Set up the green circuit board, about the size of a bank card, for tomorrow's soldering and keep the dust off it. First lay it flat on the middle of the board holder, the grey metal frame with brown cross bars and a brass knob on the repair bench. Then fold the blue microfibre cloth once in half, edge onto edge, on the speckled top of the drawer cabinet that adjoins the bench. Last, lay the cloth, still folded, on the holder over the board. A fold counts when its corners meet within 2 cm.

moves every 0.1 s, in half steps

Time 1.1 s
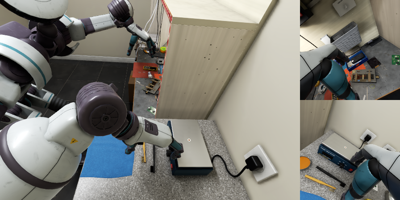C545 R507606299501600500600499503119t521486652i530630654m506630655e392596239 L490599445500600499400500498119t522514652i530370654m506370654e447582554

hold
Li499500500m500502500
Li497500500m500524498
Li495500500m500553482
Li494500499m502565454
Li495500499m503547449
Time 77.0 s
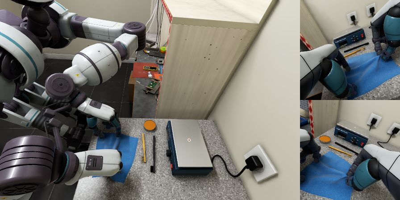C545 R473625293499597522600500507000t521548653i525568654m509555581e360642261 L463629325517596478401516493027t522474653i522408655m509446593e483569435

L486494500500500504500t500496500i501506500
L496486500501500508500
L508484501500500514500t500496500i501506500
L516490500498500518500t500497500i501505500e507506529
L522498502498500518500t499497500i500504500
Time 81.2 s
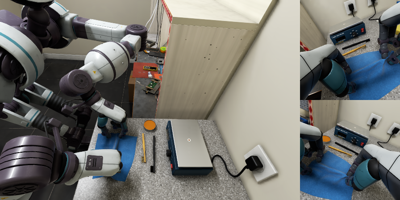C545 R473625293499597522600500507000t521548653i525568654m509555581e360642261 L470630325500597477400499493015t522468652i523419654m509446589e485574443

Lm500500496
Lt499501501i499498501
Lm500499499
L498502500500500498500m500499501
L496504500i500501500m500500503
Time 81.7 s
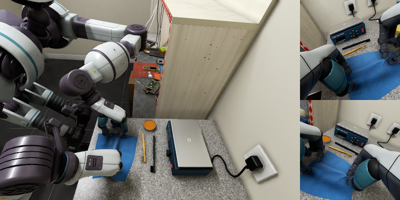C545 R473625293499597522600500507000t521548653i525568654m509555581e360642261 L470630325501597477400499493015t522467653i523417654m509446586e485574443

L492504499t499500500
L492504499m500500503
L492504499
Lm500500502
hold
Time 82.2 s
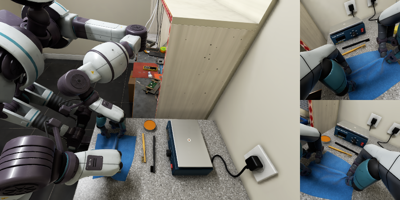C545 R473625293499597522600500507000t521548653i525568654m509555581e360642261 L468630325501597477400500493012t522465653i523418654m509446590e484574442

hold
Lt500501500i500501500
Lt500498499i501505499m500500499
L500504500500500502500t500494499i501509498m500500497
L504502500t500492499i501510498m500500496
L506502501t500492499m500500496
L506502501t500494499i500505499m500500496
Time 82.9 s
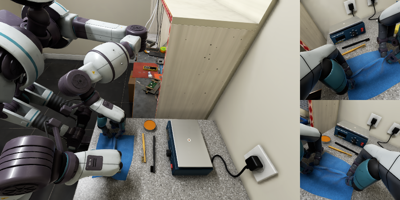C545 R473625293499597522600500507000t521548653i525568654m509555581e360642261 L469631325500597477400499493000t522457651i525429652m509446586e484575443

L504500500t500499500i500500501m500500496
L504500500m500500496
L504500500t500502501i500498501m500499497
hold
Lm500499500
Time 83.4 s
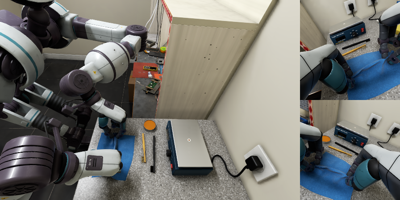C545 R473625293499597522600500507000t521548653i525568654m509555581e360642261 L470630325500597477400499493000t522457652i525428653m509445581e485575443

Li500501500
Lt500499500
L502502500
L504502500
L504502502
L504502502t500498500i500502500
L504502500t500497499i500503499m500500499
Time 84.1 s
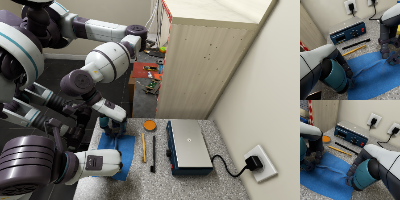C545 R473625293499597522600500507000t521548653i525568654m509555581e360642261 L470631325500597477400499493000t522456652i525430653m509445581e485575443

Lt500496499i501504499
Lt500495499i501504499m500499498
hold
Lt500499500i499500500
Li500501500
Lt499501501i499499501
Lm500501501
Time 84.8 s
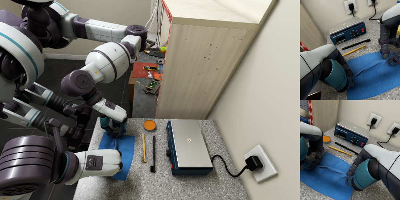C545 R473625293499597522600500507000t521548653i525568654m509555581e360642261 L471631325500597477400499493000t522452652i525432654m509444579e485575443

Lt499500500i500501500m500501502
L500500500t500498499i501503499m500500501
Lt500497499i501504499
L500498500t499500500i500501500m500500499
L500496500m500501500
L500492500m500500501
L500492500
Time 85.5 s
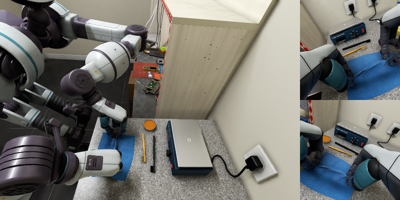C545 R473625293499597522600500507000t521548653i525568654m509555581e360642261 L471630325500597477400499493000t522452652i525433654m509445580e485575443

L498488500m500500501
L498484500e500484498
L498480500
L498480498
hold
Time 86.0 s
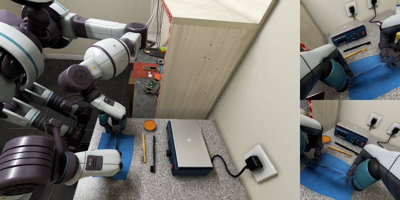C545 R473625293499597522600500507000t521548653i525568654m509555581e360642261 L470626325500597477400499493000t522452652i525433654m509445581e485572443

L500496500
hold
hold
R500494500 L500492500
R500486500 L500484500
R500480500 L500478500e500474500
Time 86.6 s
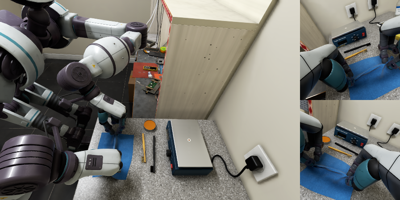C545 R473623293499597523600500507000t521548653i525568654m509555581e361642260 L470623325500597477400499493000t522452652i525433654m509445581e485571443

R500480500 L500478500t500498500i500501500e498458498
R500482500e512494497 L500478500t500504502i499497502m499501512e498456500
R500486500 L500482500t500500502i500500502e498466500
R500492500 L500492500t500498501i500503501e498478498
Lt500495500e500492502
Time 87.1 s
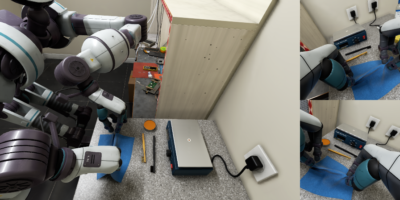C545 R473619293499597523600500507000t521548653i525568654m509555581e363640259 L470619325501597477400499493000t521453653i525432656m508446593e484562443

R500500500 Lt500497499i501505498
Lt500496499i500504499m500500498
Lt500496499i500501500m500500497
Lm500500498
Lt500495499i500503499
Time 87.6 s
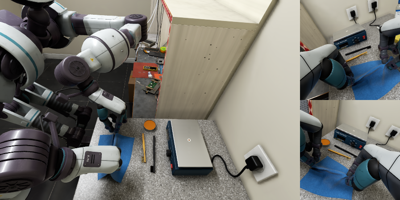C545 R473619293499597523600500507000t521548653i525568654m509555581e363640259 L470619325500597477400499493000t521451653i525434655m508446591e484562443

Lt501495499i501505499m500500498
Lt500497499i500503499
Lt500505500i499494501m500500501
Lt500511499i498486500m500500503
Lt500512500i498483501m500500504
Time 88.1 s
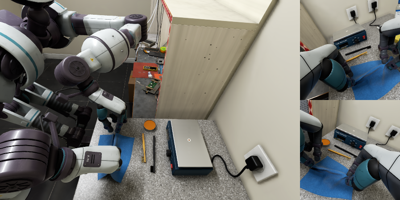C545 R473619293499597523600500507000t521548653i525568654m509555581e363640259 L470619325500597477400499493001t521458653i524428656m508446591e484562443

Li498485500
Lt500504500i499495499
Li500500499
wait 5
L500500500500500498500
L500502498498500496500
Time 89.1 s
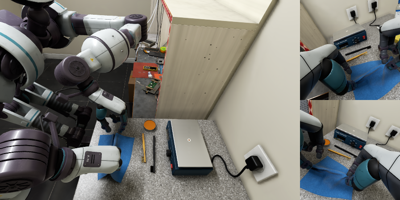C545 R473619293499597523600500507000t521548653i525568654m509555581e363640259 L470619325501597477400499493011t521464653i523420655m508446593e484562443

L500506496495500494500
L500506496495500494500
L500506496495500494500
L499506494495500494500
L499506494495500494500
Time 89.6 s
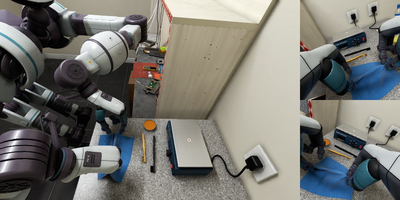C545 R473619293499597523600500507000t521548653i525568654m509555581e363640259 L470620324506596473400504493011t521464653i523420655m508446593e484563443

L500506496495500494500
L500506496495502494500
L500506496495502494500
L500504496495500494500
L500506498497500494500
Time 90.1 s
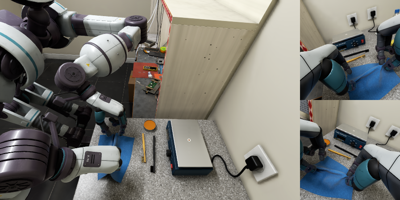C545 R473619293499597523600500507000t521548653i525568654m509555581e363640259 L470622323510595469401509494011t521464653i523420655m508446593e484564442

L502510498498500496500
L502518496
L502522496
L500520498e500524496
L500520498e500536498
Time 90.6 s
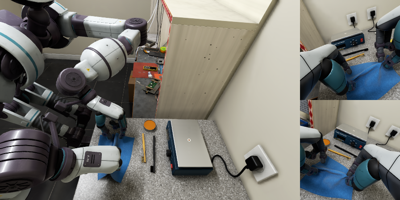C545 R473619293499597522600500507000t521548653i525568654m509555581e363640259 L471626322512594468401510494011t521464653i523420655m508446593e484567442

L500522500e500542500
L502516500e500532500
hold
L500500498
hold
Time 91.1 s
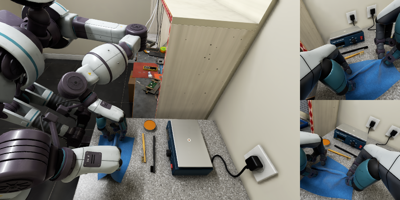C545 R473619293499597523600500507000t521548653i525568654m509555581e363640259 L471629322512594468401510493011t521464653i523420655m508446593e484574442

hold
R500496500
R500492500
R500490500 L500502500
R500492500 L500504500
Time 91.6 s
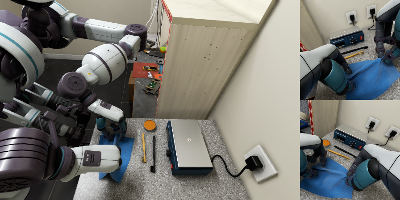C545 R473618293499597523600500507000t521548653i525568654m509555581e364639258 L471629322512594468401510493011t521464653i523420655m508446593e484574442

R500494500
R500494500 L502502498
L500502498
hold
hold
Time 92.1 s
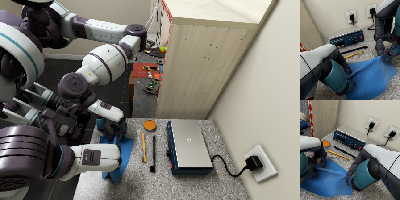C545 R473617293499597522600500507000t521548653i525568654m509555581e364638257 L471629321512594468401510493010t521463653i523420655m508446593e484574442

hold
Lt500498500i500504500
Lt500496500i500505500
Li501506500
Lt500496500i501506500
Lt500497500i501506500
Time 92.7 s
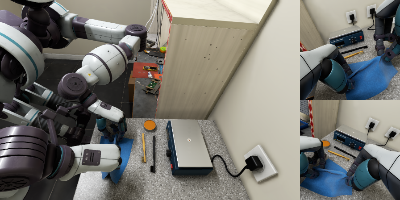C545 R473617293499597523600500507000t521548653i525568654m509555581e364638257 L471630321512594468401510494002t522459653i524427655m508446593e484574441

Lt500497500i501506500
Lt500497500i501506500
Lt500496500i501506499
Lt500496500i501506499
Lt500496500
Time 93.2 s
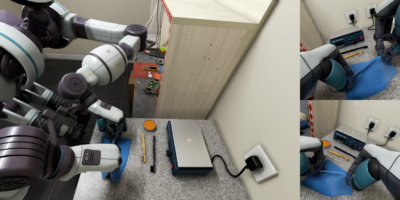C545 R473617293499597523600500507000t521548653i525568654m509555581e364638257 L471630321512594468401510493000t522456653i525433656m508446593e484574441

Lt500495500i501505499
Lt500496499i500504499m500500499
Lt500492498i501508498m500500497
Li501508498m500501496
Lm500500496
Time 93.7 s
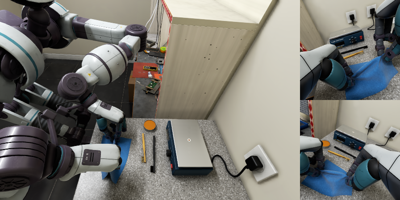C545 R473617293499597523600500507000t521548653i525568654m509555581e364638257 L471630321512594468401510493000t522455654i525435655m508446590e484574441

Lm501500496
Lt500492498i501508498m501500496
Lt500491498m500500496
Lm500500496
hold
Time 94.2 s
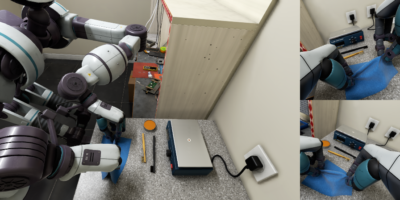C545 R473617293499597523600500507000t521548653i525568654m509555581e364638257 L471630321512594468401510493000t522454654i525434656m509446583e484574441

Lm500499498
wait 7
L500494502
L500488502500500502500
L498486502500500504500
L498484502501500506500
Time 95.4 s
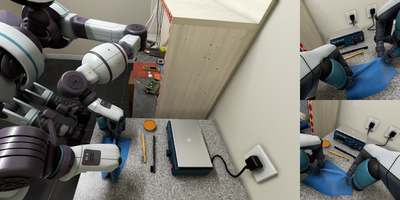C545 R473617293499597523600500507000t521548653i525568654m509555581e364638257 L470628322510594468401509493000t522454654i525434656m509445582e484574442

L498482504503500506500i501510497
L500476504503500506500m500500499
L498474504505500506500
L498472504505500508500t501491497i502510497m500500499e500478502
L498470504503500508500m500500499e500468504
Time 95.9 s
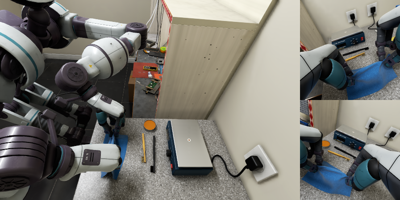C545 R473617293499597523600500507000t521548653i525568654m509555581e364638258 L470622323505596471400503494000t521454654i525434655m509445581e485571443

L498472504503500508500t501490497i502511497m500499498e501464506
L498482502e498476498
hold
hold
Lt500489497i501512496m500500499
